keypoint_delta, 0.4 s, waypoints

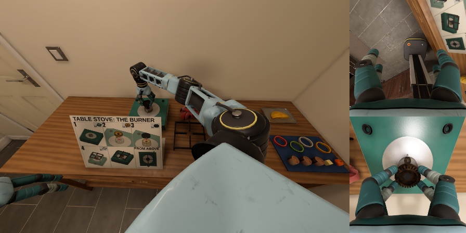R -182 528 563, 0 100 0, -100 0 5, 38, tips 19 -27 130, 19 27 131, -19 28 131, -19 -28 131. L -349 354 13, 0 100 0, 62 0 79, 112, tips 19 66 131, 19 -66 131, -19 -66 131, -19 66 131. Base. Head -52 50. Camera 671, 0 77 64, 100 0 0

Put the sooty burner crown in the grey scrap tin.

R657482494487499504517500503t500506499i500490497m500489497r500512498 L501500500499500500499500500 B500500500
